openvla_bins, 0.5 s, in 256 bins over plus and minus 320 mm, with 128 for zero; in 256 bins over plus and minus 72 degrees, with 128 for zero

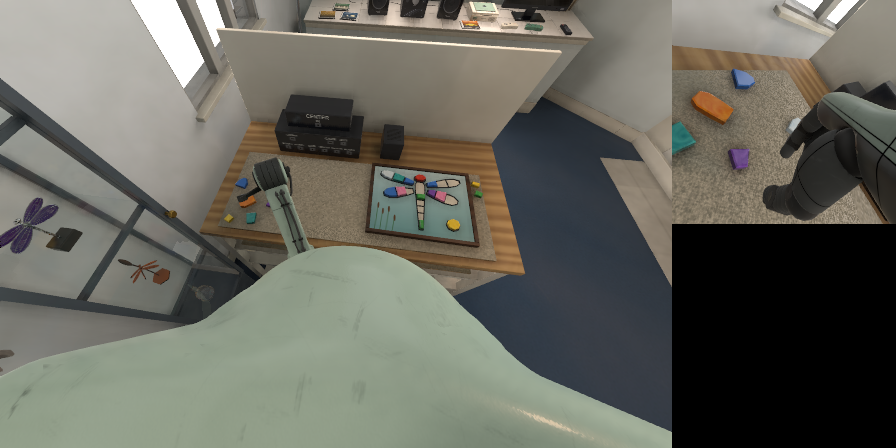R -209 -111 808, 7 45 89, -38 -81 44, 25, tips 19 26 149, 19 87 150, 8 53 89, -13 49 80. Camera 746, 0 -47 -88

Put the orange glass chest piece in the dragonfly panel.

87 133 133 125 118 121 55 128 128 128 128 128 128 128 128 128 128 128 128
